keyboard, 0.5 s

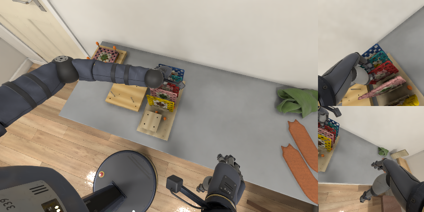R 135 486 -36, 0 100 0, 67 0 74, 96, tips 15 -12 123, 21 106 124, 4 106 125, -13 107 122, -28 104 102. L 6 649 373, 0 100 0, -32 0 -95, 1, tips 15 -38 124, 23 -54 125, 7 -54 125, -9 -40 60, -21 -40 54. Base. Camera 794, -5 93 35, 100 5 0

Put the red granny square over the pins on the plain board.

L> a10 r76 w3 x1 ring 0 0 -1 little -1 -1 -3
